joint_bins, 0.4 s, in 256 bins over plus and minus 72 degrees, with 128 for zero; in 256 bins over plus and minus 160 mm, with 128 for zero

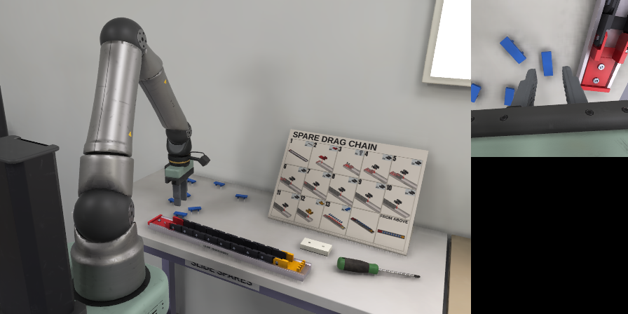R joints -30 27 -16 118 12 36 85, 462 125 62, 0 0 -100, -98 -19 0, 34. Torso joints 531. Base. Camera -469 -567 603, 83 45 -32, 48 -88 2

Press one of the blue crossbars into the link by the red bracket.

128 129 128 127 128 128 128 79 128 128 128 128
